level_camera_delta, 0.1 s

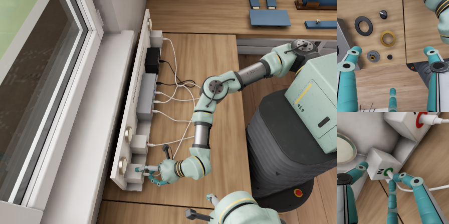R -111 920 253, -77 63 6, 63 77 -5, 42, tips 0 -68 147, 9 3 145, -8 3 145. L 115 699 45, 0 100 0, -29 0 96, 142, tips 0 82 147, 71 -41 147, -71 -41 147. Base. Camera 1690, -4 86 51, 100 4 0

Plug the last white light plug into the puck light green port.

R494500502500500501510i508503499m493503499 L499501500500500500500 B500500500
